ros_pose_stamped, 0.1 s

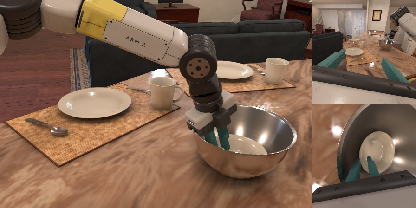R 291 -815 77, 11 -35 -93, 28 -89 37, 22. L 480 30 273, 22 -97 -11, -96 -20 -17, 110. Camera -278 -491 497, 87 -24 -43, -25 -97 2
right_pose: {position: {x: 0.2911, y: -0.8146, z: 0.0773}, orientation: {x: 0.971, y: 0.148, z: 0.027, w: 0.184}}
right_gripper: {position: 0.0216}
left_pose: {position: {x: 0.4800, y: 0.0302, z: 0.2729}, orientation: {x: 0.540, y: -0.513, z: 0.557, w: 0.368}}
left_gripper: {position: 0.1100}

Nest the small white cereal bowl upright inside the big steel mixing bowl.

right_pose: {position: {x: 0.2885, y: -0.8077, z: 0.1178}, orientation: {x: 0.971, y: 0.148, z: 0.027, w: 0.188}}
left_pose: {position: {x: 0.4798, y: 0.0304, z: 0.2730}, orientation: {x: 0.539, y: -0.513, z: 0.557, w: 0.368}}
